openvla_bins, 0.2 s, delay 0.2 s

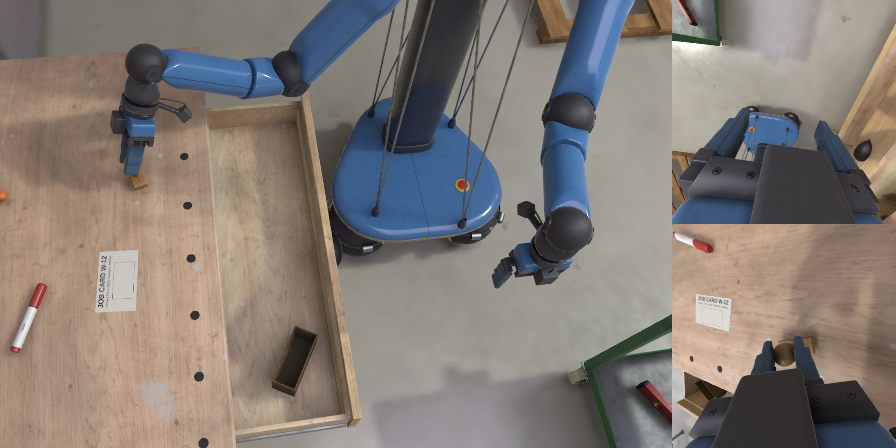R -420 -124 1325, -32 76 57, -43 -65 63, 29. L 366 103 1277, -8 42 90, -99 11 -14, 94. Camera 1399, 8 -42 -90

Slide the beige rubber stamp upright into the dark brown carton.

137 127 106 128 131 133 0 128 128 128 128 128 128 255
